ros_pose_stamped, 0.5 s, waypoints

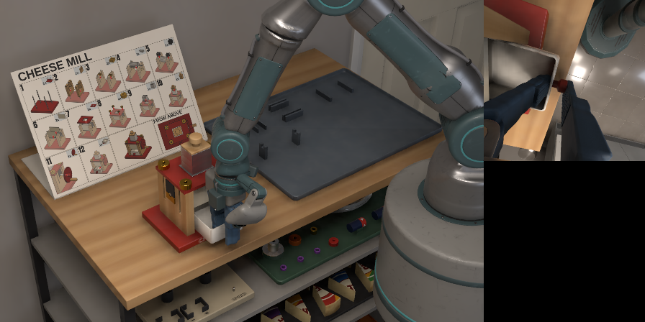R 301 376 42, 0 0 -100, -100 -6 0, 24. Base. Camera -759 1073 1165, 67 -46 -59, -56 -83 1
pose: {position: {x: 0.3012, y: 0.3755, z: 0.0423}, orientation: {x: 0.726, y: -0.687, z: 0.000, w: 0.001}}
gripper: {position: 0.0240}
base: {forward: 0.0000, left: 0.0000, turn_left: 0.000}

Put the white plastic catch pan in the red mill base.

pose: {position: {x: 0.3011, y: 0.3777, z: 0.0402}, orientation: {x: 0.724, y: -0.690, z: -0.002, w: 0.002}}
gripper: {position: 0.0000}
base: {forward: 0.0003, left: -0.0007, turn_left: 0.000}
